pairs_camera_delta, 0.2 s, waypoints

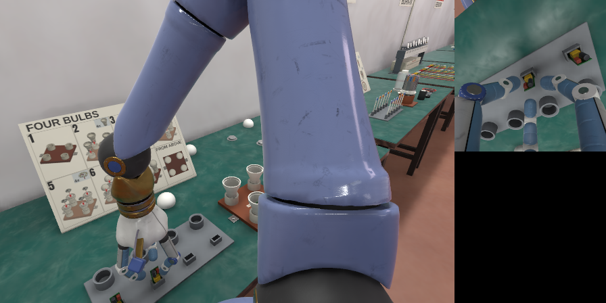R -149 226 491, 2 88 47, -96 -12 27, 31, tips 0 -24 146, 21 12 146, -20 12 146. Base. Camera 491, -2 -88 -47

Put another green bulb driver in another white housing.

position x=+0 y=+9 z=+3 rotation rx=+0.0 ry=-0.1 rz=+0.2 grip=-1 thumb thumb_x=+0 thumb_y=+0 thumb_z=+0 index index_x=-1 index_y=-1 index_z=+0 middle middle_x=+0 middle_y=+0 middle_z=+0 | base forward=+0 left=+0 turn_left=+0.0
